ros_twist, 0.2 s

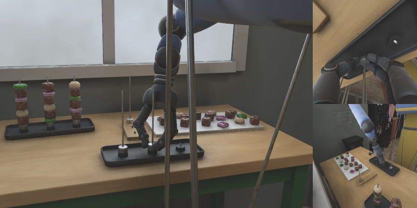R 623 -20 38, -25 27 -93, -76 -65 1, 15, tips 0 -23 175, 15 16 177, -15 14 176. Camera -245 346 414, 89 -38 -26, -39 -92 2

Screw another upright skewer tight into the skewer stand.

twist: {linear: {x: -0.010, y: -0.003, z: 0.001}, angular: {x: 0.02, y: -0.02, z: -2.08}}
gripper: {position: 0.000}
thumb: {thumb_x: 0.000, thumb_y: 0.006, thumb_z: -0.002}
index: {index_x: 0.000, index_y: 0.000, index_z: 0.000}
middle: {middle_x: 0.000, middle_y: 0.000, middle_z: 0.000}
